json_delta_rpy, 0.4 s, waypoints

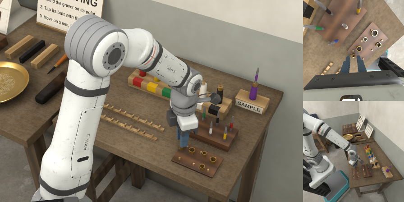R 329 -326 48, 0 0 -100, -99 -15 0, 21. Base. Camera -566 -135 1039, 73 -8 -68, -12 -99 -1

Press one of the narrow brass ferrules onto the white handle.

{"arm": {"position": {"x": -0.4, "y": 0.4, "z": -26.0}}}
